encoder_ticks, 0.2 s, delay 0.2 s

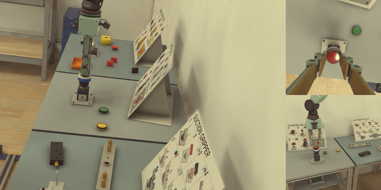R joints 36 40 97 0 44 -125, 680 -477 160, 0 0 -100, -100 2 0, 41. Torso joints 156. Camera -1136 -577 856, 91 -9 -40, -3 -99 14
2460,2499,3146,2048,2549,624,41,156

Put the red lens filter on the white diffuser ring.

2460,2503,3149,2048,2541,624,32,156
